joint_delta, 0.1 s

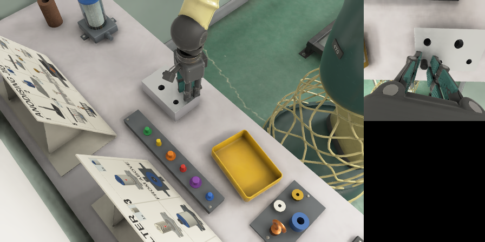R joints 144 -1 30 110 -25 -41 28, 648 35 75, 0 0 -100, 30 -95 0, 24. Torso joints 480. Camera 743 599 868, -6 -50 -86, -99 15 -1

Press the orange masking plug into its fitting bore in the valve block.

R514506507496507481496500
